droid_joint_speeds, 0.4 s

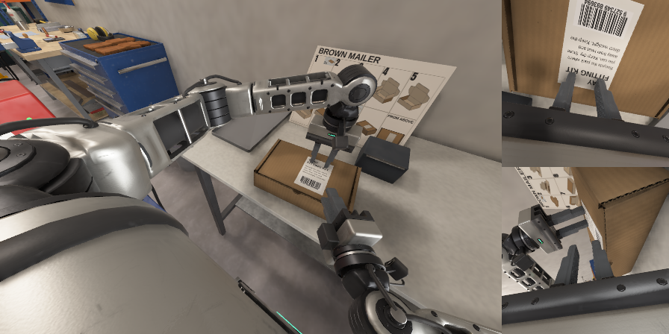R joints 60 33 -108 135 -34 -74 7, 369 21 955, 83 54 -17, -18 -2 -98, 21. L joints 77 22 -74 84 76 -99 65, 492 82 937, 1 0 -100, -10 99 0, 30. Torso joints 409. Base. Head 36 48. Camera 103 46 1281, 54 39 -74, 59 -81 0

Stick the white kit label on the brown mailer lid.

[0.16, 0.64, -0.20, 0.15, -0.46, 0.61, 0.30, 0.69, -0.01, 0.00, 0.00, 0.00, 0.00, 0.01, 0.00, 0.73, 0.003, 0.000, 0.000, 0.000, 0.00, 0.00]
